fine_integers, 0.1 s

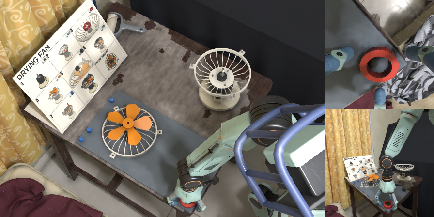R 275 226 29, 0 0 -100, -44 90 0, 80, tips 0 -48 147, 42 24 147, -41 24 146. Base. Camera -31 670 1664, 32 -35 -88, -76 -65 -2
27479,22617,2879,7135,-30584,56,7992,0,-4810,14658,4169,2409,14651,-4107,2411,14619,0,0,0

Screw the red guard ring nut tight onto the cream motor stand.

27535,22652,2457,7149,-30606,45,8012,0,-4827,14658,4194,2431,14654,-4129,2434,14621,-4,-10,0
